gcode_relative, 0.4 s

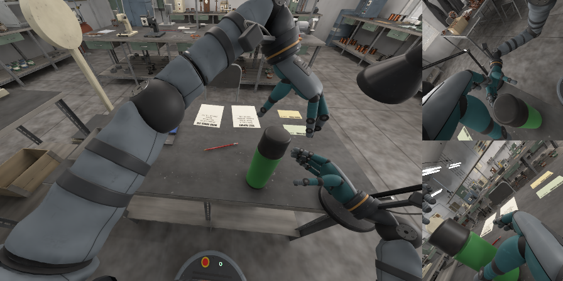R 384 -227 164, 26 96 -8, 97 -26 0, 96, tips 15 -12 123, 21 106 124, 4 106 125, -13 107 122, -28 104 102. L 410 -144 303, 0 0 -100, 50 86 0, 96, tips 15 12 123, 21 -106 124, 4 -106 125, -13 -107 122, -28 -104 102. Camera 133 5 521, 67 7 -74, 10 -100 0

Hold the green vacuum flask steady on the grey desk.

T1 G91 G1 X0.0 Y-0.1 Z0.0
T2 G91 G1 X-1.9 Y1.9 Z0.8
